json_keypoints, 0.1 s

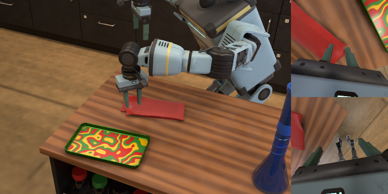R 460 20 205, 0 0 -100, 0 -100 0, 110. L 598 318 63, -4 1 -100, 100 -2 -4, 37. Camera 965 1403 891, -29 -76 -57, -94 35 1
{"right": {"points": [459.5, 19.4, 325.3, 459.5, 84.5, 205.4, 459.5, -45.5, 205.3]}, "left": {"points": [603.5, 316.6, 183.0, 626.9, 316.9, 61.9, 569.6, 318.1, 64.4]}}

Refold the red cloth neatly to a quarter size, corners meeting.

{"right": {"points": [459.4, 19.7, 325.4, 459.4, 84.8, 205.4, 459.4, -45.2, 205.3]}, "left": {"points": [571.3, 323.1, 194.1, 598.3, 320.3, 73.8, 541.6, 328.5, 74.5]}}
